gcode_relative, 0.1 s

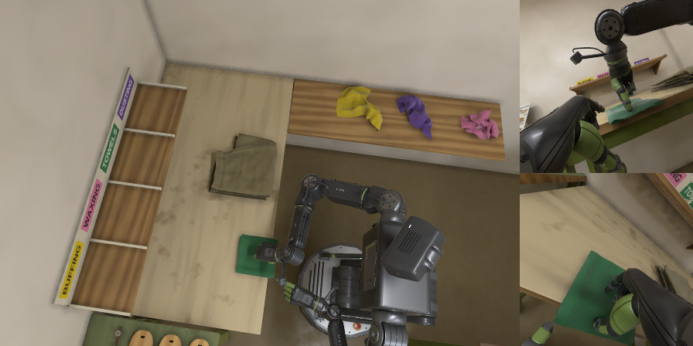R 466 -12 817, 0 0 -100, 99 -13 0, 32, tips 15 14 125, 15 80 126, 7 43 74, -10 40 66, -21 39 59. L 365 68 801, 70 -40 -59, -65 -1 -76, 69, tips 15 12 123, 15 -101 125, 6 -44 74, -10 -40 66, -21 -39 60. Base. Camera 464 227 2457, 5 -36 -93, -99 -14 1

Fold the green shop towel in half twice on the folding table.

T1 G91 G1 X0.3 Y0.3 Z-0.1 A0.0 B0.0 C0.0 S30.5
T2 G91 G1 X0.0 Y0.0 Z0.0 A0.0 B0.0 C0.0 S69.5
